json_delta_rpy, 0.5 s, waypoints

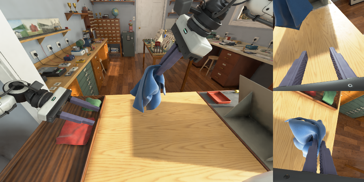R 455 -249 369, 48 23 -84, 87 -24 43, 7. L 493 24 196, -30 -81 -50, -90 41 -13, 56. Base. Head -22 36. Camera 151 -33 537, 75 -30 -59, -38 -93 0

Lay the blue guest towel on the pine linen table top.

{"right": {"position": {"x": -7.9, "y": -5.9, "z": 0.8}, "rotation": {"roll": 2.3, "pitch": 9.4, "yaw": -10.2}, "grip": 0.03}, "left": {"position": {"x": 9.7, "y": -15.3, "z": 9.5}, "rotation": {"roll": -7.0, "pitch": 6.2, "yaw": 1.8}, "grip": 0.42}, "base": {"forward": 0.0, "left": -0.1, "turn_left": 0.0}}
